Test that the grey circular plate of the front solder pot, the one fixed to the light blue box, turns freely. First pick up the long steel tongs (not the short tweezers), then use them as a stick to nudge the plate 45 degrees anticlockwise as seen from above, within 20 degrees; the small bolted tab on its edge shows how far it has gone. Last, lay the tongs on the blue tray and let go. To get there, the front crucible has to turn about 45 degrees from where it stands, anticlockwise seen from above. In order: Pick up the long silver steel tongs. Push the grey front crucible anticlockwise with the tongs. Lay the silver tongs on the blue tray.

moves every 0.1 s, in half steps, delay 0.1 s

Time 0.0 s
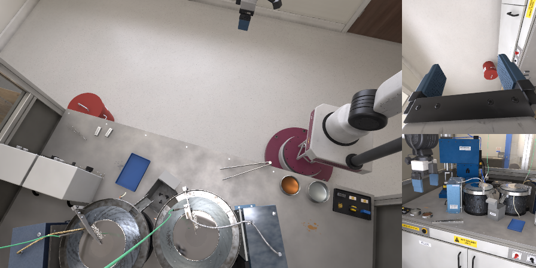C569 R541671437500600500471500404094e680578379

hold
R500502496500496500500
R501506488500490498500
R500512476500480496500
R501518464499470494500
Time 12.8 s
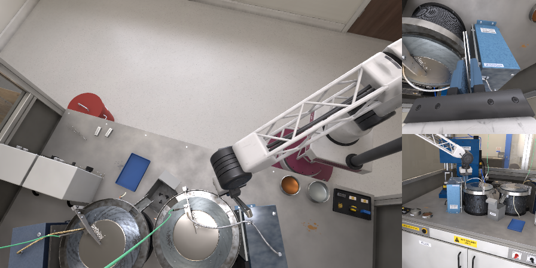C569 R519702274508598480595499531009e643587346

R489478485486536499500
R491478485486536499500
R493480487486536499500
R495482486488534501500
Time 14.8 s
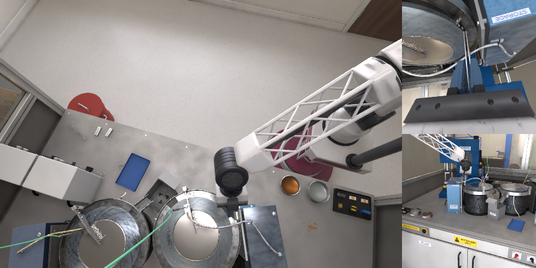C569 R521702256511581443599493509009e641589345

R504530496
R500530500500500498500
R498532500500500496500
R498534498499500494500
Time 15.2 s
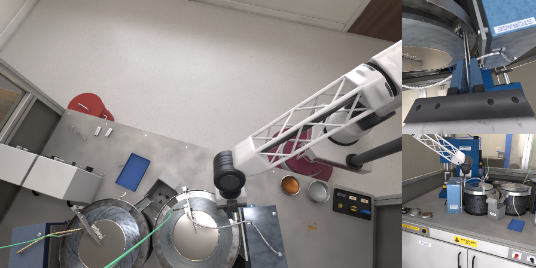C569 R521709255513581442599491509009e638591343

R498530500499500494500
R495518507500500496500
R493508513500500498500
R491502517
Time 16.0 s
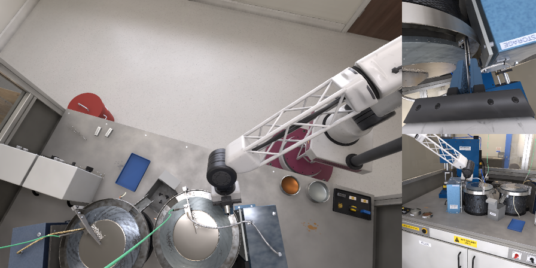C569 R519713259516579441599487510009e633593343

R484502527504498504500
R481502530505496506500
R477500530503492506500
R475500530502488504500
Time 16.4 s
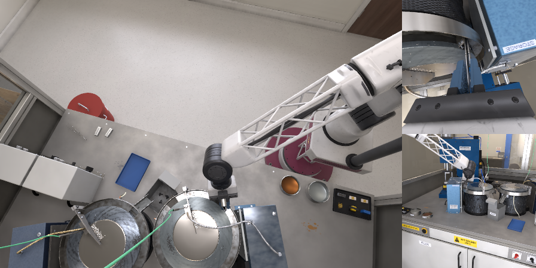C569 R516713263516579441599489512009e632593344

R472500529503482506500
R470502527503478506500
R468502525503476506500
R468502523503474506500
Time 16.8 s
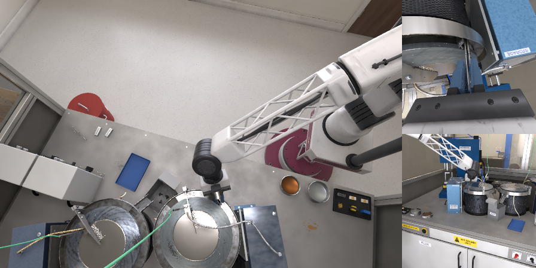C569 R511713268523579443596490525009e627595345

R468500521501474506500
R465500517501474506500
R463500515501474506500
R461500514501474506500
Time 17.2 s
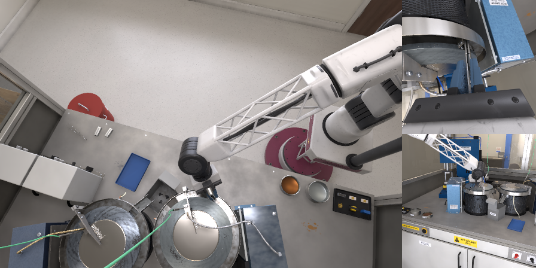C569 R504713272535579449589491546009e617600344

R461500512501474506500
R466502507501478506500
R474502504499484506500
R484502501
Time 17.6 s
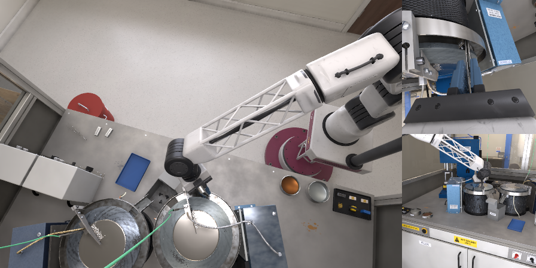C569 R498714274542579455580491559009e610604342

hold
R496500500500500504500
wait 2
R502486502499504508500
R508472503497508510500
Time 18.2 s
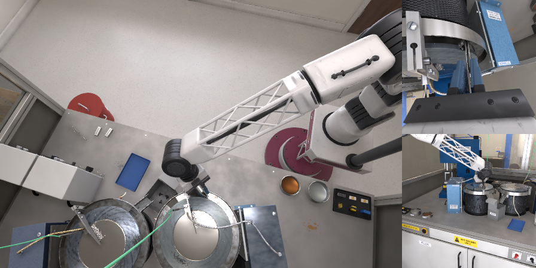C569 R498713274540579455580493559009e611604342

R517450513499508514500
R520442524505506514500
R510434539518498517500
R496444543526490518500
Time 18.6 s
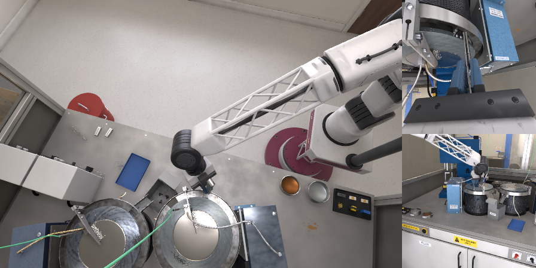C569 R501702279530585457583500556009e622597346

R477468536528484520500
R462492529528482522500
R456506526528480522500
R456508528526480522500
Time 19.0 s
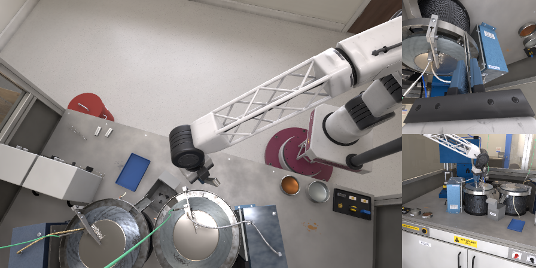C569 R494698286520595477575500566009e623596346

R454510528524480524500
R454510530524480526500
R455514532524480526500
R455516532522480526500
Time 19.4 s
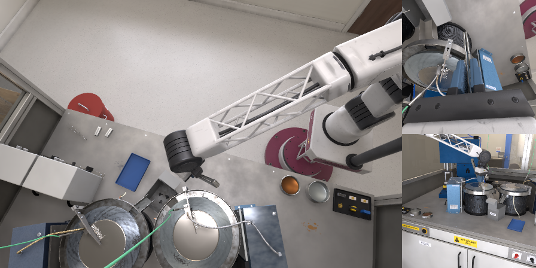C569 R485700292504600496565500576009e621597344

R455516532520478526500
R455516534521478528500
R455518536521480528500
R455520538519480528500
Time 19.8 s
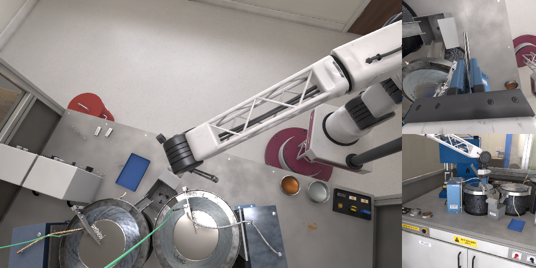C569 R477703298487599509554500584009e621598344

R456518542517480531500
R454518546515480531500
R452520546515480531500
R452522546513478531500
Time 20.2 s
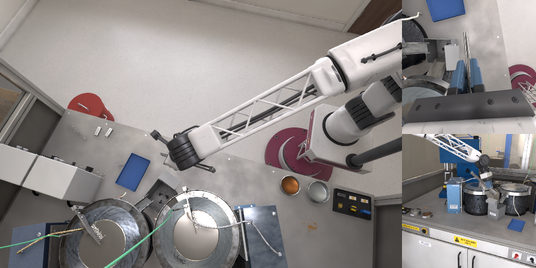C569 R467707307464592516541500591009e621598345

R452522542513478533500
R450524543511478533500
R445524541509478531500
R445526539507476532500
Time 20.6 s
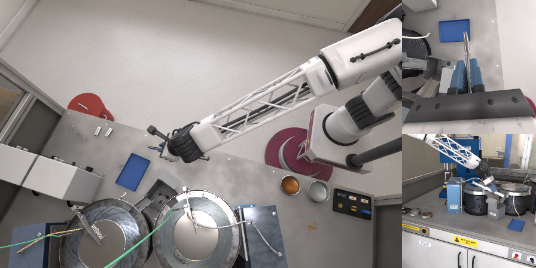C569 R455712317439578516524500597009e618601349

R445532533505474530500e471518515
R442540525504470528500
R441548513502468524500
R440554505500466520500
